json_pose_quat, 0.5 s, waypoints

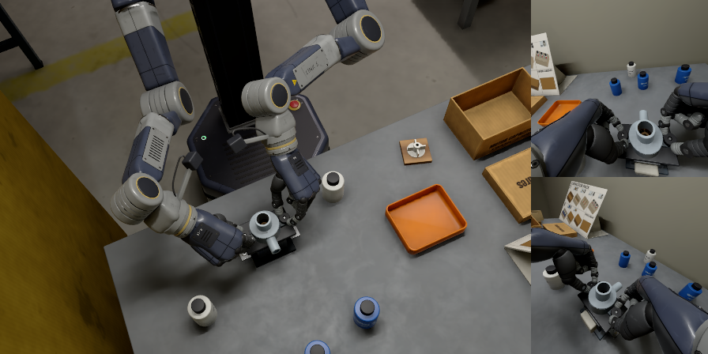R 652 -169 97, -20 37 -90, 87 48 0, 6, tips 17 32 124, 17 60 126, 6 45 63, -10 42 56, -22 41 51. L 644 -80 97, 20 -37 -91, -87 -48 0, 6, tips 14 -32 124, 16 -61 125, 6 -45 63, -10 -43 56, -22 -42 51. Base. Camera 1059 -171 1027, -48 8 -87, 34 93 -10
{"right": {"position": [0.652, -0.169, 0.097], "rotation": [0.188, -0.495, -0.841, -0.112], "gripper": 0.006, "thumb": [0.017, 0.032, 0.124], "index": [0.017, 0.060, 0.126], "middle": [0.006, 0.045, 0.063], "ring": [-0.010, 0.042, 0.056], "little": [-0.022, 0.041, 0.051]}, "left": {"position": [0.644, -0.080, 0.097], "rotation": [0.109, 0.841, -0.496, 0.186], "gripper": 0.006, "thumb": [0.014, -0.032, 0.124], "index": [0.016, -0.061, 0.125], "middle": [0.006, -0.045, 0.063], "ring": [-0.010, -0.043, 0.056], "little": [-0.022, -0.042, 0.051]}, "base": [0.000, 0.000, 0.000]}

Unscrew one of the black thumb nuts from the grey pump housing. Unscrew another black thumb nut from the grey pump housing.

{"right": {"position": [0.653, -0.173, 0.097], "rotation": [0.170, -0.599, -0.771, -0.133], "gripper": 0.011, "thumb": [0.017, 0.027, 0.124], "index": [0.016, 0.064, 0.126], "middle": [0.006, 0.044, 0.063], "ring": [-0.010, 0.041, 0.057], "little": [-0.021, 0.041, 0.051]}, "left": {"position": [0.644, -0.075, 0.097], "rotation": [0.132, 0.773, -0.597, 0.170], "gripper": 0.011, "thumb": [0.014, -0.028, 0.124], "index": [0.015, -0.065, 0.125]}, "base": [0.000, 0.000, -0.001]}
